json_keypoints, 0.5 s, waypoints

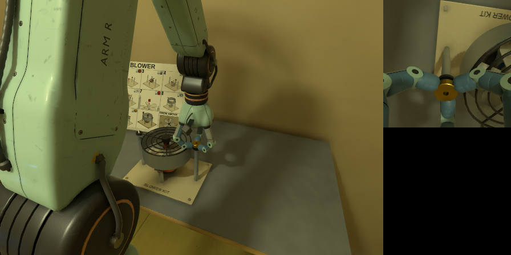R 361 0 139, 0 0 -100, 38 92 0, 18, tips 0 -18 131, 14 8 131, -14 9 131. Base. Camera -113 -190 526, 78 34 -53, 39 -92 0
{"arm": {"points": [361.1, 0.7, 259.3, 353.9, -17.2, 139.4, 368.4, 17.7, 139.3], "thumb": [0.0, -17.9, 131.1], "index": [13.7, 7.9, 130.6], "middle": [-14.3, 9.2, 131.1]}, "base": [0.0, 0.0, 0.000]}

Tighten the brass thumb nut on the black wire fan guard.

{"arm": {"points": [361.1, -0.9, 260.3, 348.3, -0.7, 140.5, 371.3, -0.9, 140.2], "thumb": [0.0, -8.0, 125.2], "index": [0.8, 1.0, 120.8], "middle": [-1.4, -1.7, 120.2]}, "base": [0.0, -0.1, 0.000]}
